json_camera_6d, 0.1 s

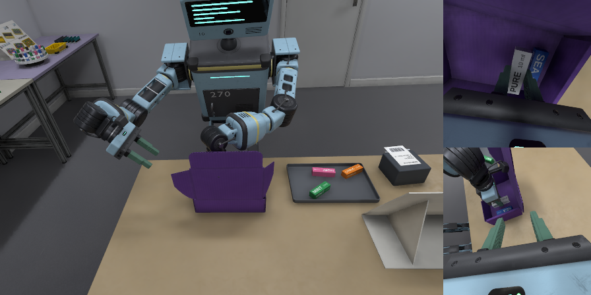R -219 32 873, 77 57 28, -20 63 -75, 49. L -10 139 1028, 7 80 60, -100 2 9, 25. Base. Camera 782, -6 -80 -60
{"right": {"position": [-0.219, 0.032, 0.873], "rotation": [0.606, -0.521, -0.601, -0.198, 0.633, -0.748], "gripper": 0.049}, "left": {"position": [-0.010, 0.139, 1.028], "rotation": [-0.061, 0.599, -0.798, -0.996, 0.018, 0.090], "gripper": 0.025}, "base": [0.000, 0.000, 0.000]}

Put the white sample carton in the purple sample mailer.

{"right": {"position": [-0.219, 0.032, 0.873], "rotation": [0.606, -0.521, -0.601, -0.198, 0.633, -0.749], "gripper": 0.049}, "left": {"position": [-0.007, 0.162, 1.044], "rotation": [-0.058, 0.594, -0.802, -0.996, 0.017, 0.084], "gripper": 0.019}, "base": [0.000, 0.000, 0.000]}
